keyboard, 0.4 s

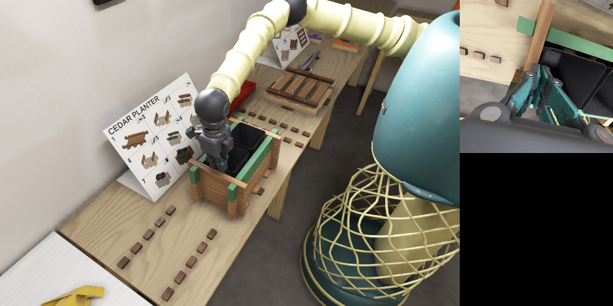R -32 657 608, 4 100 7, 52 -8 85, 2. Camera 854, 0 71 71, 100 0 0

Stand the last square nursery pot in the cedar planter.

> z18
